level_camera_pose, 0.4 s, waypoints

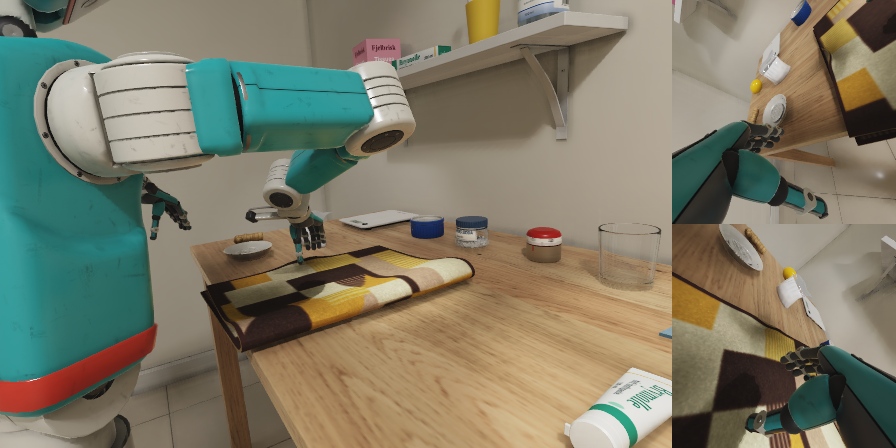R -73 188 682, 2 100 9, 20 -10 97, 55, tips 10 -2 82, 14 63 83, 3 63 83, -8 63 80, -18 63 71. L -331 135 728, 0 100 0, -48 0 -88, 63, tips 10 7 81, 14 -70 82, 3 -70 83, -8 -70 80, -19 -69 67. Camera 265, -2 20 98, 100 9 0
R482547420502600509520490597055t500500500i500500500m500500500r500500500l500500500 L417534432500600500452500412063t500500500i500500500m500500500r500500500l500500500

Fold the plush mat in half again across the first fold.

R467546406505598521517478596055l500501499 L417534432500600501452500412063i500499500
